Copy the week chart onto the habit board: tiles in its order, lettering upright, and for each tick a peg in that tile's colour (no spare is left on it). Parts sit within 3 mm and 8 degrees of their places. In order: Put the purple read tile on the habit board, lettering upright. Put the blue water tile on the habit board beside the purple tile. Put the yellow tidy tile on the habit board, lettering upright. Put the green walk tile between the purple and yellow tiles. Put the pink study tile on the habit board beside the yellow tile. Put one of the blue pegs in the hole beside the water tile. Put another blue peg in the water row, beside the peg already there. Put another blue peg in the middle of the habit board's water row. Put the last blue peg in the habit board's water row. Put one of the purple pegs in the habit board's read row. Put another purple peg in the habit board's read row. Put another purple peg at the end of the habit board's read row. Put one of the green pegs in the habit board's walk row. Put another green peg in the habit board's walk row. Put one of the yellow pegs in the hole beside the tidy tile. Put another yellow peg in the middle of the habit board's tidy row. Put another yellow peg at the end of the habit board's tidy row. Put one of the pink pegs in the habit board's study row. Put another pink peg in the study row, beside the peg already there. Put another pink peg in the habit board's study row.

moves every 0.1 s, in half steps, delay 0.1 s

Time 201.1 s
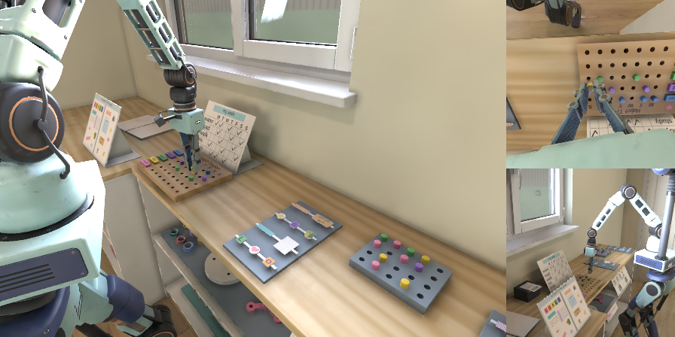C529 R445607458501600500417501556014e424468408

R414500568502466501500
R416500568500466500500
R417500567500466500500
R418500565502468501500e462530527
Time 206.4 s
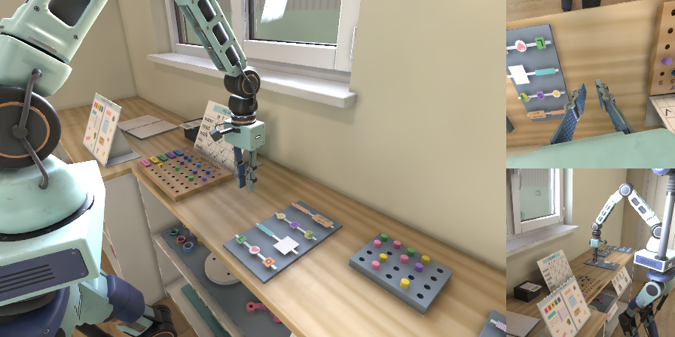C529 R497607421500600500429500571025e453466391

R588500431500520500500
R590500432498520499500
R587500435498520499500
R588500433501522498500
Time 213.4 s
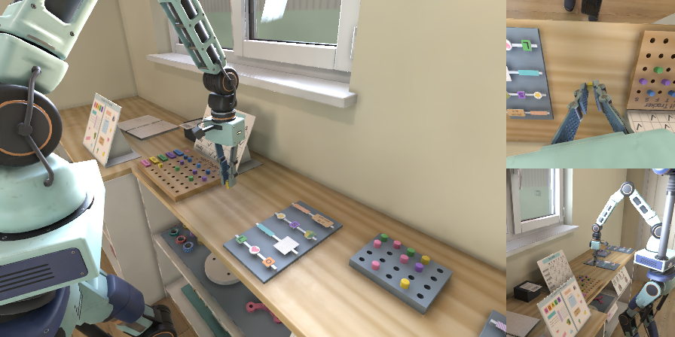C529 R475607434500600499414500551015e441464397

R414500563502476501500
R414500563502478501500
R415500561502478501500
R413500560500476500500
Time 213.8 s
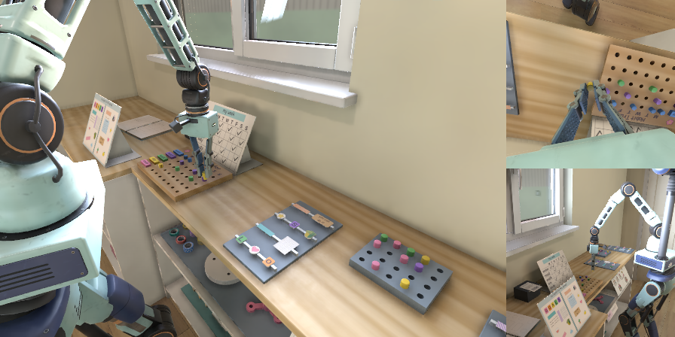C529 R456607448500600500407500536015e431465403

R412500562500478500500
R413500560502478501500
R419502557502478501500
R437514545500480500500
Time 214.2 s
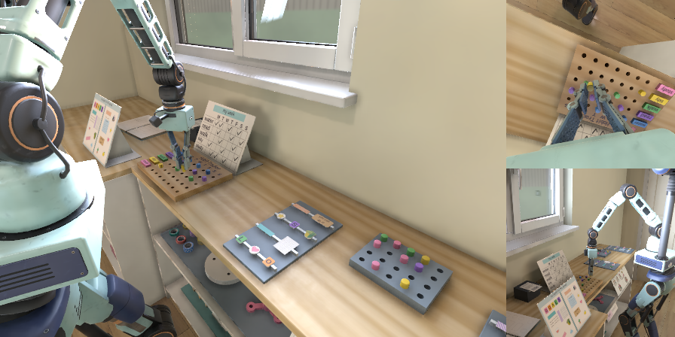C529 R437607461500600500402500519015e422469408

R459526530500484500500
R480526515501490503500
R494518504
R500510500
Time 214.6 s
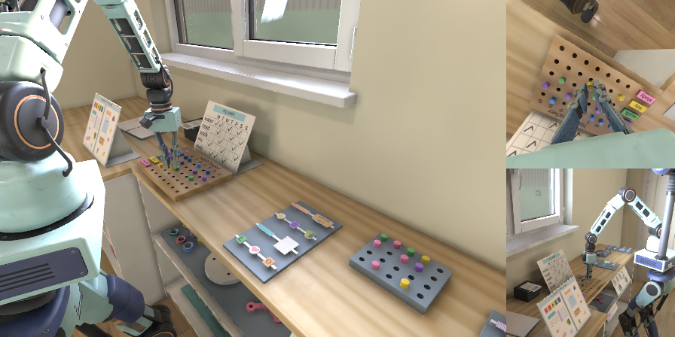C529 R429611467500600500400500509015e421473413

hold
hold
hold
hold
R501510498
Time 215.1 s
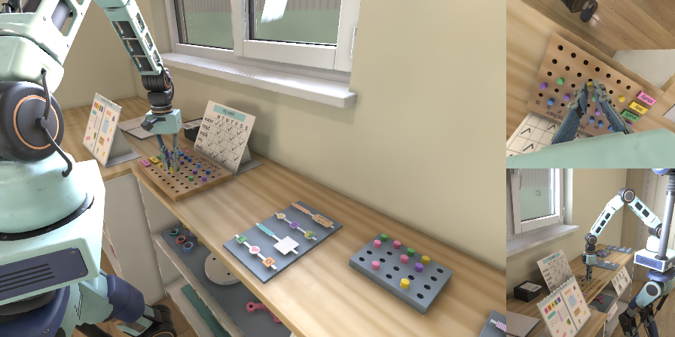C529 R429612467500600500400500509015e421473413

R499522497
R498522499
R500516500501502498500
R500514500
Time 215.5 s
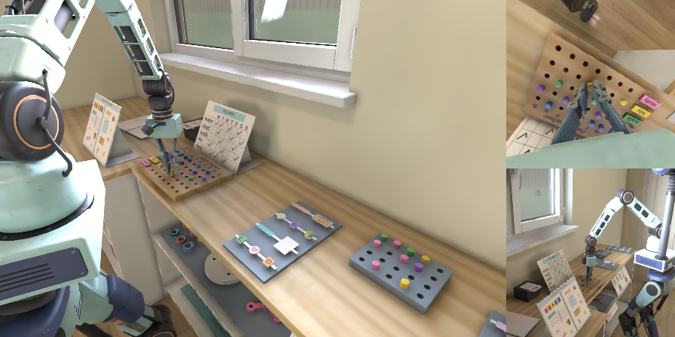C529 R429616467500600500400500510015e421476415

R500514500500500500500
R500514500
R500514500
hold
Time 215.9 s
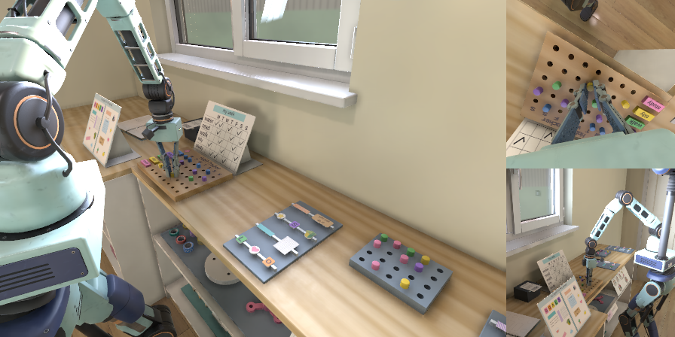C529 R429619467500600500400500510015e421477416

hold
R500504500500500500515
R500504500500500500509
hold
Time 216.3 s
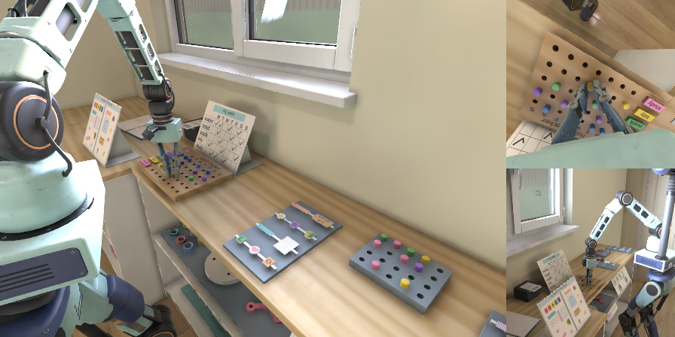C529 R429619467500600500400500510020e421478416

hold
R500502500
R500486500
R503464499
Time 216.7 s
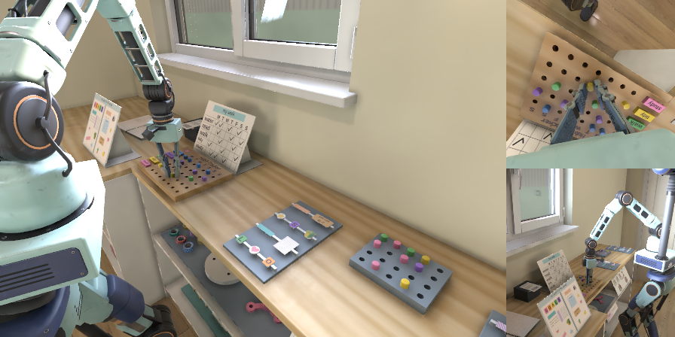C529 R429618467500600500400500510024e421477416

R517444486500504500500e496462468
R537438470500512500500
R559460454500518500500
R576486439498522499500
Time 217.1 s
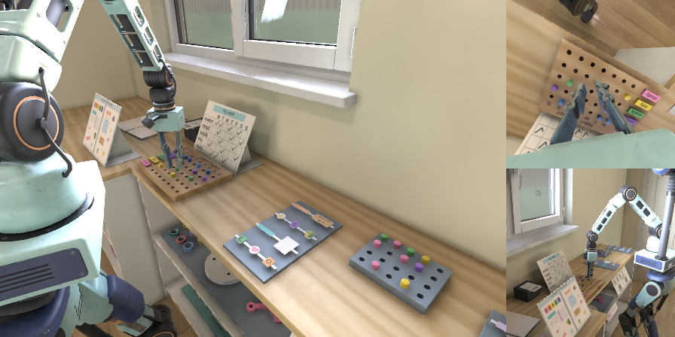C529 R436607461500600501402500518024e422468407

R583500433498524499500
R583500433500526500500
R583500433500526500500
R585500434498526499500
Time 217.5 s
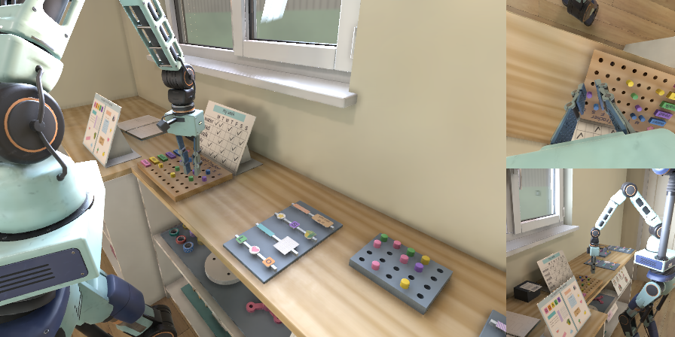C529 R454607446500600501407500536024e432464401

R583500433498524499500
R584500432500524500500
R583500433500526500500
R584500432498526499500
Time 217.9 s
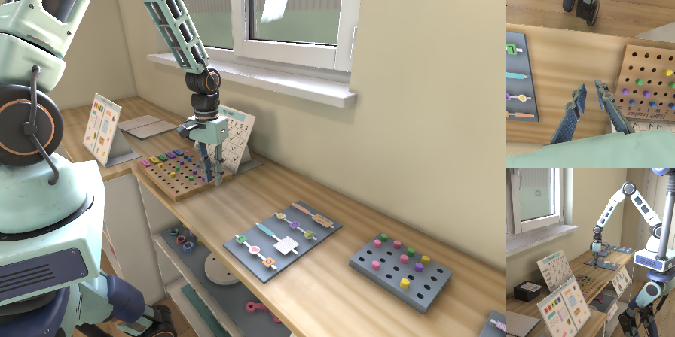C529 R473607431500600500415500553024e442463395

R583500433498526499500
R581500433500524500500
R584500432500524500500
R583500433500526500500
